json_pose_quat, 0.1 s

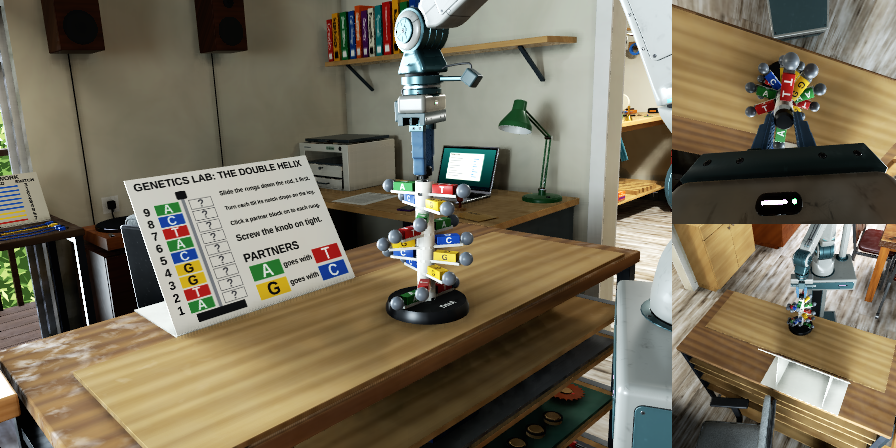R 478 -158 269, 1 0 -100, 5 100 0, 27. Camera 182 803 401, 43 -88 -22, -90 -43 -6
{"arm": {"position": [0.478, -0.158, 0.269], "rotation": [0.003, 0.024, 1.000, 0.000], "gripper": 0.027}}

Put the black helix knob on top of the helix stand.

{"arm": {"position": [0.479, -0.158, 0.268], "rotation": [0.004, 0.048, 0.999, 0.000], "gripper": 0.017}}
